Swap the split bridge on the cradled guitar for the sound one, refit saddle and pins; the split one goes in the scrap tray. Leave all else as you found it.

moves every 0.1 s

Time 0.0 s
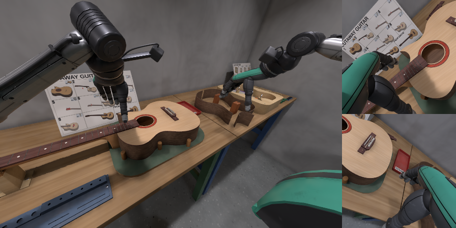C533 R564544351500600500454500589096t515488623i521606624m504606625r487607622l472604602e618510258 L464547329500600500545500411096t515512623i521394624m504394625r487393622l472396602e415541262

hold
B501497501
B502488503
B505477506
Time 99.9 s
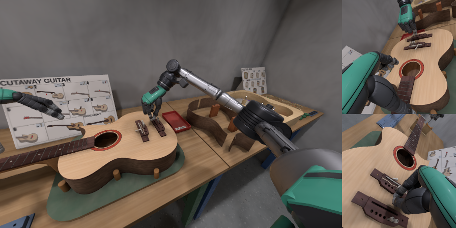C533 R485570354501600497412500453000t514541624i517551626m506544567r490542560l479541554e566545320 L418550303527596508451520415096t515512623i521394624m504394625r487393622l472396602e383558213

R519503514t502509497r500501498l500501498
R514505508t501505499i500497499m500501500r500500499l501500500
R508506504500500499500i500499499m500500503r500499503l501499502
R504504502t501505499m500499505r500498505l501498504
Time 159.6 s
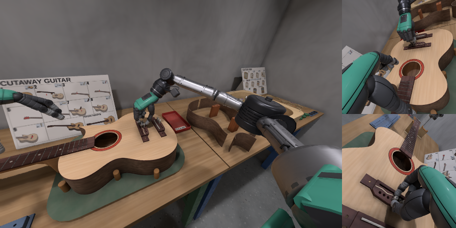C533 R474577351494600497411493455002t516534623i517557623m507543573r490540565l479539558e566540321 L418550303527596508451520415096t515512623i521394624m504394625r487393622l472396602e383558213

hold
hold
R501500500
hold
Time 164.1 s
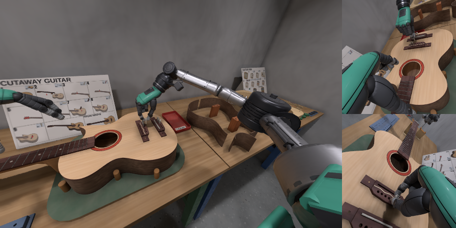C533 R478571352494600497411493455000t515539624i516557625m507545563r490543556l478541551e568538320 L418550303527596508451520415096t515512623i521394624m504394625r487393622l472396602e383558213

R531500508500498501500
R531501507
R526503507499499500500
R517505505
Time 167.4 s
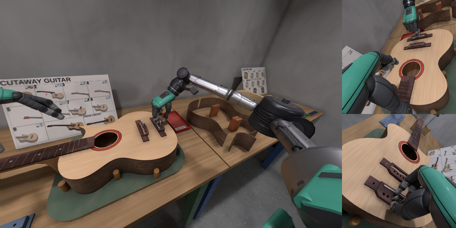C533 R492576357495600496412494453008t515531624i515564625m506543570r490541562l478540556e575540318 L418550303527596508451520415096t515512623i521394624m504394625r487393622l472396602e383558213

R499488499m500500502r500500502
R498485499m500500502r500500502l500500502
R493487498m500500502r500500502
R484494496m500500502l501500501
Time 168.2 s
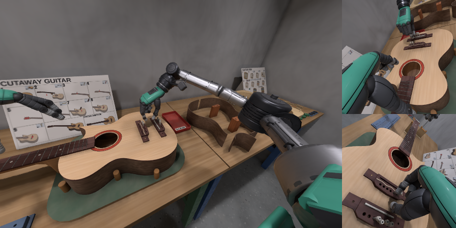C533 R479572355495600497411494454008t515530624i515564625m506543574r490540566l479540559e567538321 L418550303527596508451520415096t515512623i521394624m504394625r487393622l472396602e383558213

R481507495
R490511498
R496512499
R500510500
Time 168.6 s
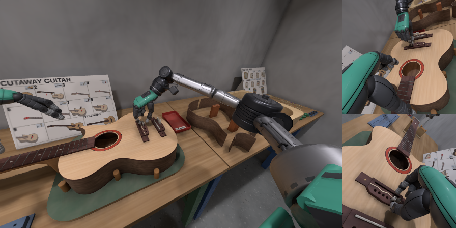C533 R473576353494600497411493455008t515530624i515564625m506543574r490540566l478539560e564539321 L418550303527596508451520415096t515512623i521394624m504394625r487393622l472396602e383558213

R500507500
hold
hold
hold
Rt500505500i500496500
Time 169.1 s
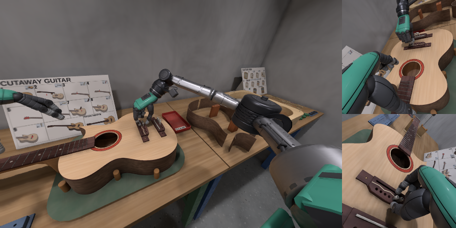C533 R473578353494600497411493455008t515530624i515564625m506543574r490540566l478539560e564540321 L418550303527596508451520415096t515512623i521394624m504394625r487393622l472396602e383558213

hold
Rt500505500i500495500
Rt500504500i500495500
Rt500504500i501495500
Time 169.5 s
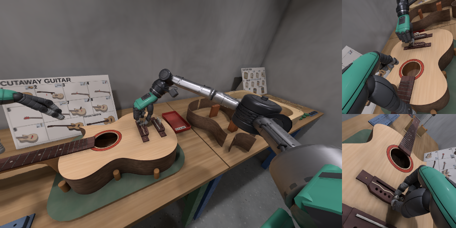C533 R473578353494600497411493455000t515536624i516558626m506543574r490540566l478539560e564540321 L418550303527596508451520415096t515512623i521394624m504394625r487393622l472396602e383558213

Rt500504500i501495500
Rt500502499i500497499
Rt501506497i501493497m500500498r500500498l501500499
Rt501509496i501491496m500500497r500500497l501500497
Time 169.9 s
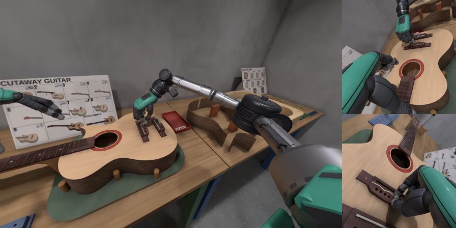C533 R473578353494600497411493455000t515536625i516557626m506543574r490540566l478539560e564540321 L418550303527596508451520415096t515512623i521394624m504394625r487393622l472396602e383558213

Rm500500497r500500497
Rt501509497m500500497r500500497l501500497
Rm500500497r500500497
Rm500500497r500500497l501501498
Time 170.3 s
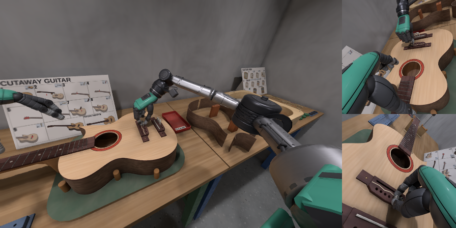C533 R473578353494600497411493455000t515537624i516556625m506543570r490540562l479539556e564540321 L418550303527596508451520415096t515512623i521394624m504394625r487393622l472396602e383558213

Rm500500497r500500497l500500498
hold
Rm500500497r500501497l500500498
hold
Rm500500497l500501498
hold
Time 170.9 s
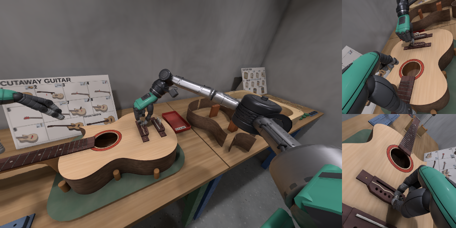C533 R473578353494600497411493455000t515537624i516556625m506544565r490541557l479540552e564540321 L418550303527596508451520415096t515512623i521394624m504394625r487393622l472396602e383558213

R501499499m500501498r499501499l500501499
hold
hold
Rt501509498r500502499l500501500
hold
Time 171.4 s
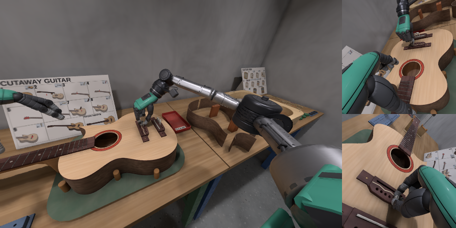C533 R473578353494600497411493455000t515537624i516556625m507545563r490542556l478541551e564540321 L418550303527596508451520415096t515512623i521394624m504394625r487393622l472396602e383558213

R500498500
hold
R500497500
R500496500
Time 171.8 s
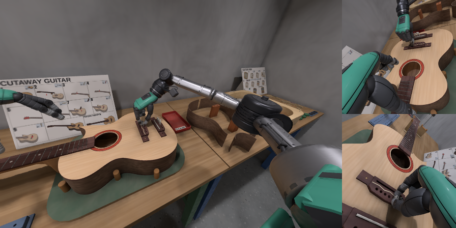C533 R473577353494600497411493455000t515537624i516556625m507545563r490543556l478542551e564540321 L418550303527596508451520415096t515512623i521394624m504394625r487393622l472396602e383558213

R500496499
R500496499
hold
R500497500
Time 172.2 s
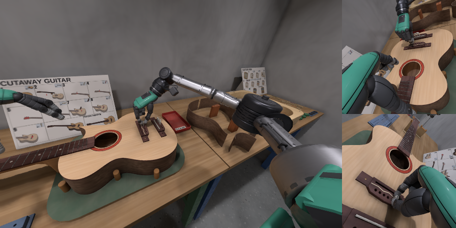C533 R473576353494600497411493455000t515537624i516556625m507545563r490543556l478542551e564540321 L418550303527596508451520415096t515512623i521394624m504394625r487393622l472396602e383558213

hold
hold
hold
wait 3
R501501500
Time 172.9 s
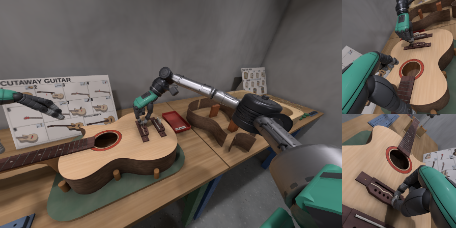C533 R473576353494600497411493455000t515537624i516556625m507545563r490543556l478542551e564540321 L418550303527596508451520415096t515512623i521394624m504394625r487393622l472396602e383558213

hold
hold
hold
R500496500
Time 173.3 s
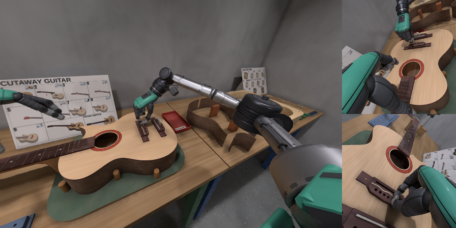C533 R473576353494600497411493455000t515537624i516556625m507545563r490543556l478542551e564540321 L418550303527596508451520415096t515512623i521394624m504394625r487393622l472396602e383558213

R500492500
R502487501
R506486501
R515489501
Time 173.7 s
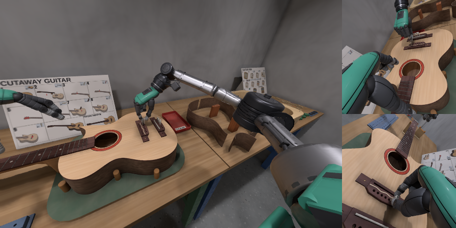C533 R475571354494600497411493455000t515537624i516556625m507545563r490543556l478542551e564538321 L418550303527596508451520415096t515512623i521394624m504394625r487393622l472396602e383558213

R524494501
R533498498501499499500e527497493
R535500495502498499500
R531501497
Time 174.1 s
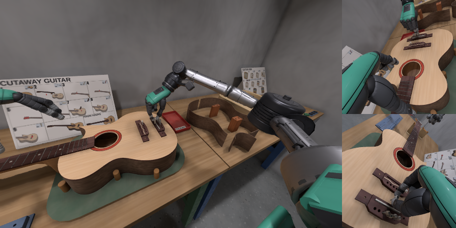C533 R488570353495600499412495453000t515537624i516556625m507545563r490543556l478542551e574537319 L418550303527596508451520415096t515512623i521394624m504394625r487393622l472396602e383558213

R524503500
R515505502
R508506503
hold
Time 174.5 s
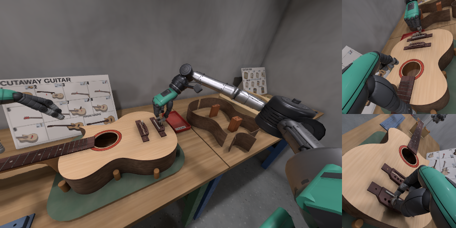C533 R494572354495600499412495453000t515537624i516556625m507545563r490543556l478542551e579539317 L418550303527596508451520415096t515512623i521394624m504394625r487393622l472396602e383558213

hold
hold
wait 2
R500501500500499499500
R499502500500499498500
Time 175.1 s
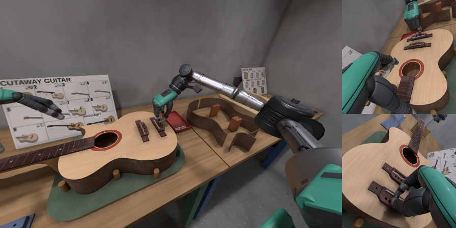C533 R494573354496600499412496452000t515537624i516556625m507545563r490543556l478542551e579539317 L418550303527596508451520415096t515512623i521394624m504394625r487393622l472396602e383558213

R499503500500500498500
R499504501500500498500t502509497i501492498
R500505501
R500505500
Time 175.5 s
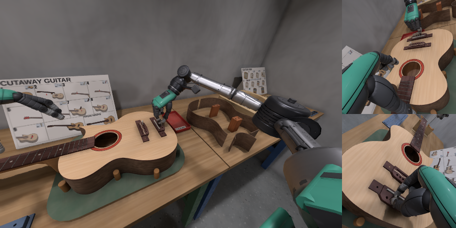C533 R494575354498600498412497452000t516538624i516557626m507545563r490543556l478542551e578539317 L418550303527596508451520415096t515512623i521394624m504394625r487393622l472396602e383558213

R500505500
R500504501
R500503501
hold
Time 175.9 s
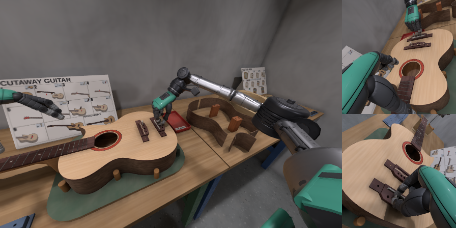C533 R493576354498600498412497452000t516538624i516557626m507545563r490543556l478542551e578540317 L418550303527596508451520415096t515512623i521394624m504394625r487393622l472396602e383558213

hold
hold
hold
Rt500504499i501495499
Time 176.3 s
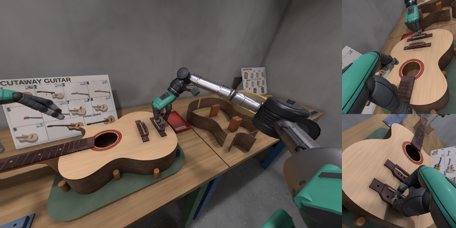C533 R493576354498600498412497452000t516538624i516557626m507545563r490543556l478542551e578540317 L418550303527596508451520415096t515512623i521394624m504394625r487393622l472396602e383558213

Rt500501500i500499500
Rt500499500i500501500
Rt500499500i500502500
Rt500498500
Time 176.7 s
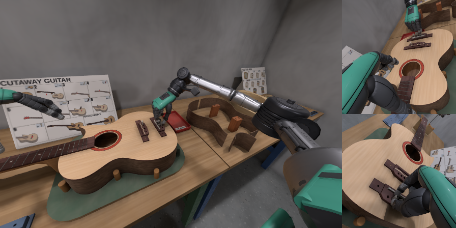C533 R493576354498600498412497452000t516536624i516559626m507545563r490543556l478542551e578540317 L418550303527596508451520415096t515512623i521394624m504394625r487393622l472396602e383558213

Rt500497500i499503500
Rt500494500i499505499m500500503r500499504l501498502
Rm500499504l501498503
Rm500499508r500498507l500498505
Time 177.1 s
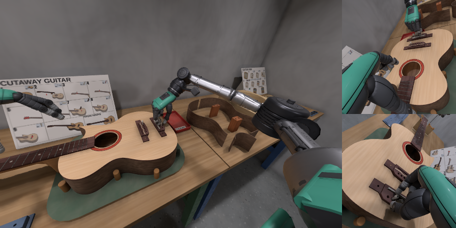C533 R493576354498600498412497452008t515531624i515563625m507544566r490542559l479540554e578540317 L418550303527596508451520415096t515512623i521394624m504394625r487393622l472396602e383558213

Rl500499504
R500497500m500501504r500501503
R500492500m500500502r500500502l501500502
R498488499m500500502r500500502
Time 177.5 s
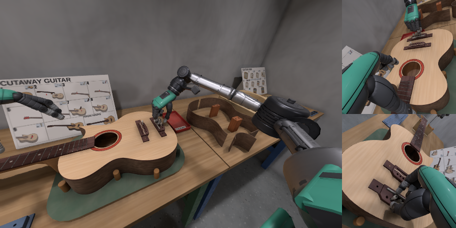C533 R493574354498600498412497452009t516530624i515564625m507544572r490541564l479539558e577539317 L418550303527596508451520415096t515512623i521394624m504394625r487393622l472396602e383558213

R497485499l500500502
R490488500500501500500m499500502r500499501
R479495501500501501500r500499501l500500501e484495506
R469501502499501502500m500500501
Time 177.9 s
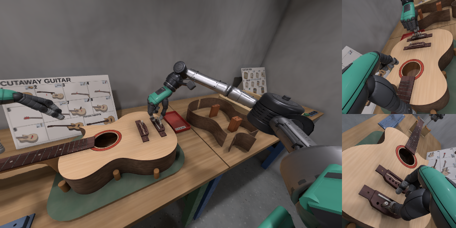C533 R487571355497600498412497453009t516530624i515564625m506543574r490540566l478539559e574538319 L418550303527596508451520415096t515512623i521394624m504394625r487393622l472396602e383558213

R464502503499501502500
R465502502499501502500
R470501501500501502500
R479505501
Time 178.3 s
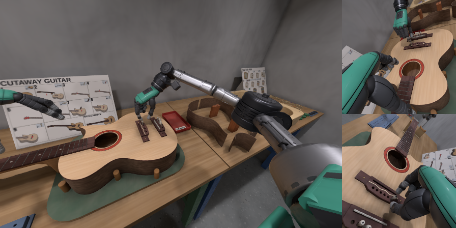C533 R474572355495600497411494454009t516530624i515564625m507543574r490540566l478539559e563538321 L418550303527596508451520415096t515512623i521394624m504394625r487393622l472396602e383558213

R489510500500501501500
R496513500
R500511500
R501507500
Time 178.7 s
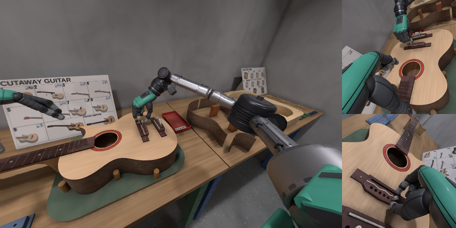C533 R472577355494600497411493455009t516530624i515564625m507543574r490540566l478539559e561540322 L418550303527596508451520415096t515512623i521394624m504394625r487393622l472396602e383558213

hold
R500500500
hold
hold
Rt499505500i500495500
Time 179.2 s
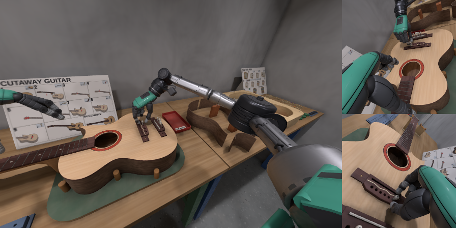C533 R472577356494600497411493455009t515530624i515564625m507543574r490540566l478539559e561541322 L418550303527596508451520415096t515512623i521394624m504394625r487393622l472396602e383558213

hold
Rt500505500i501495500
Rt500505500i500495500
Rt500504500i500495500
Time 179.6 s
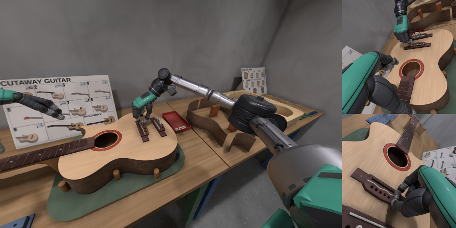C533 R472577356494600497411493455000t515536625i516558626m507543574r490540566l478539559e561541322 L418550303527596508451520415096t515512623i521394624m504394625r487393622l472396602e383558213

Rt500505500i501495500
Rt501503499i501496499
Rt501507497i501492497m500500498r500501498l501501498
Rt501509496i501491496m500500497r500500497
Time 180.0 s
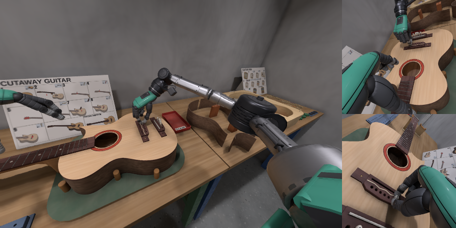C533 R472577356494600497411493455000t515537625i516556626m507543574r490540565l479539559e561541322 L418550303527596508451520415096t515512623i521394624m504394625r487393622l472396602e383558213

Rt501511496i502490496m500500497r500500497l501500497
Rm500500497r500500497l500500498
Rm500500497r500500497l500500498
Rm500500497r500500497l500500498
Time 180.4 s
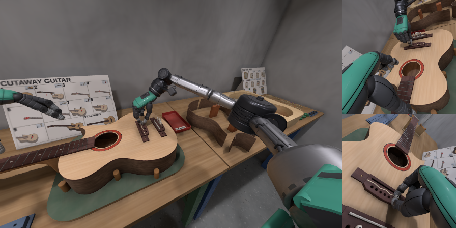C533 R472577356494600497411493455000t515537624i517556625m507544569r490540561l479540555e561541322 L418550303527596508451520415096t515512623i521394624m504394625r487393622l472396602e383558213

hold
R500498500m500500497r500501497l500501498
R500496500
R500496499m500500497r500501498l500501498
R500496499
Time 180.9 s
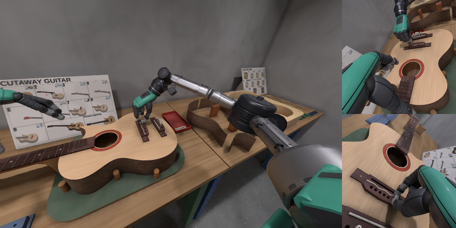C533 R472577356494600497411493455000t515537624i517556625m507544565r490541558l478541553e561540322 L418550303527596508451520415096t515512623i521394624m504394625r487393622l472396602e383558213

Rm500501498r499501498l500501498
hold
hold
R500497500
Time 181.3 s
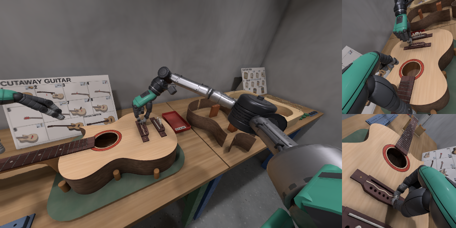C533 R472576356494600497411493455000t515537624i517556625m507545564r490542556l478542551e561540322 L418550303527596508451520415096t515512623i521394624m504394625r487393622l472396602e383558213

R501492500e499494501
R502487500e501491500
R504486501
R510490502t503510497i501491497m500500499r500501500
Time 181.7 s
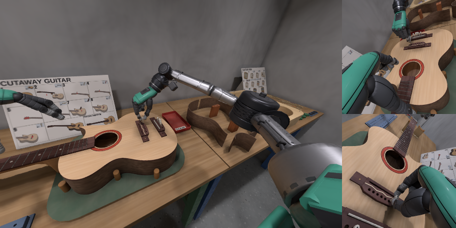C533 R472572356494600497411493455000t515538624i517556625m507545564r490542556l478542551e561537322 L418550303527596508451520415096t515512623i521394624m504394625r487393622l472396602e383558213

R518495501
R526498496500499501500
R531500490
R532500486500498501500
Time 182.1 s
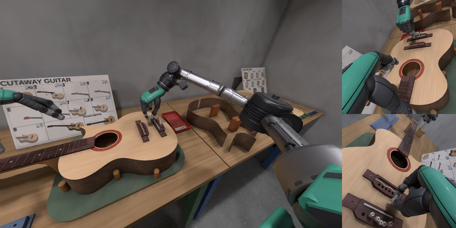C533 R480570355493600497411493454000t516538624i517556625m507545563r490543556l478542551e570538320 L418550303527596508451520415096t515512623i521394624m504394625r487393622l472396602e383558213

R531501486
R526502492
R520503499
R513505502499499500500
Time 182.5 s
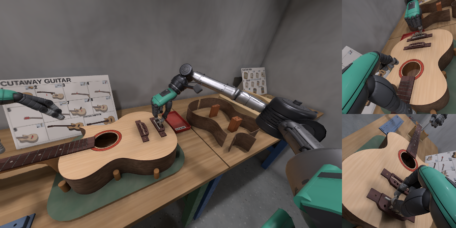C533 R493571351492600497412492453000t516538624i517556625m507545563r490543556l478542551e581539316 L418550303527596508451520415096t515512623i521394624m504394625r487393622l472396602e383558213

R507506502
R503504501
hold
hold
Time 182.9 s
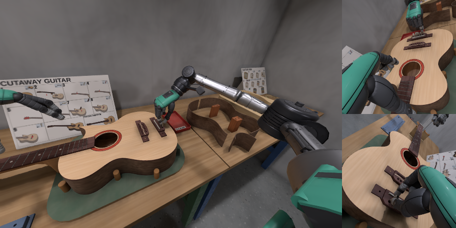C533 R495573352492600496412492452000t516538624i517556625m507545563r490543556l478542551e582540316 L418550303527596508451520415096t515512623i521394624m504394625r487393622l472396602e383558213

hold
R500500500
R499502501
R499504501
R500504501499500500500
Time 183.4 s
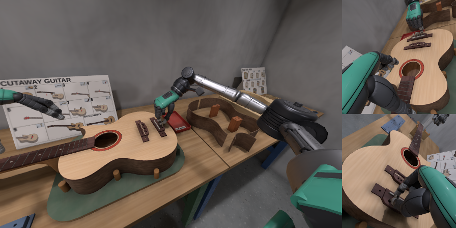C533 R495574352492600496412492452000t516538624i517556625m507545563r490543556l478542551e581540316 L418550303527596508451520415096t515512623i521394624m504394625r487393622l472396602e383558213

R501504500e502498499
R500505499
R500504500
R499504501
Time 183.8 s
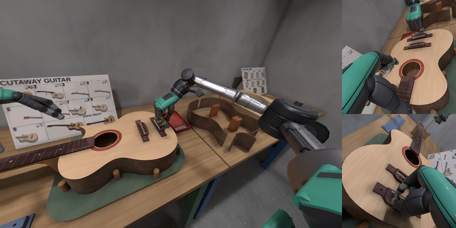C533 R495576352492600496412491452000t516538624i517556625m507545563r490543556l478542551e581540316 L418550303527596508451520415096t515512623i521394624m504394625r487393622l472396602e383558213

R500503501
R500501501
hold
hold
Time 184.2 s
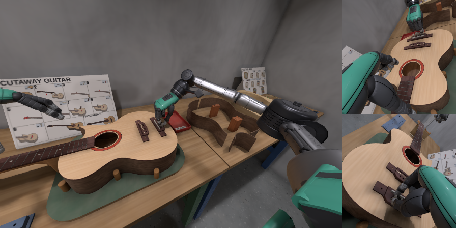C533 R495576352492600495412491452000t516538624i517556625m507545563r490543556l478542551e581540316 L418550303527596508451520415096t515512623i521394624m504394625r487393622l472396602e383558213

hold
Rt501505499i501495499
Rt499500500i500499500
Rt500499500i500501500
Rt500498500i499502500
